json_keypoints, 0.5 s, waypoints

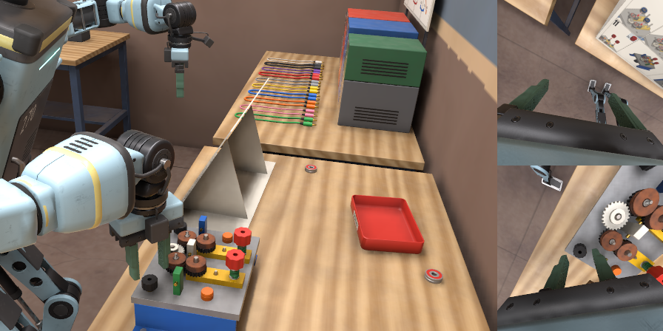R 364 -347 121, 0 0 -100, 86 51 0, 44. L 412 381 208, 0 0 -100, 0 -100 0, 110. Base. Camera 426 -1023 654, 13 89 -45, 99 -12 6
{"right": {"points": [363.6, -346.8, 241.2, 336.5, -363.1, 121.1, 391.1, -330.3, 121.3]}, "left": {"points": [411.5, 381.1, 328.4, 411.6, 316.0, 208.4, 411.5, 446.0, 208.3]}, "base": [0.0, 0.0, 0.000]}

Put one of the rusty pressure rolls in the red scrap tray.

{"right": {"points": [421.3, -292.7, 278.6, 403.3, -318.2, 158.4, 440.2, -266.3, 158.7]}, "left": {"points": [411.5, 381.2, 328.3, 411.6, 316.1, 208.4, 411.4, 446.1, 208.3]}, "base": [0.0, -0.1, 0.000]}
